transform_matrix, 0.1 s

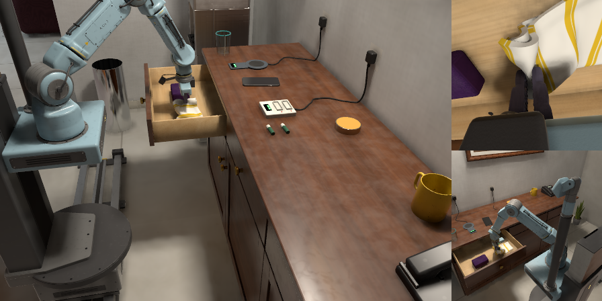R 505 273 68, 0 0 -100, 0 -100 0, 7. Base. Camera 386 -1180 815, 16 80 -57, 98 -19 1
matrix: 1.000 -0.001 0.003 0.505 -0.001 -1.000 0.004 0.273 0.003 -0.004 -1.000 0.068; gripper: 0.007
base: 0.000 0.000 0.000

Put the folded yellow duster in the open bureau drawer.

matrix: 1.000 -0.006 0.003 0.504 -0.006 -1.000 0.006 0.298 0.003 -0.006 -1.000 0.051; gripper: 0.000
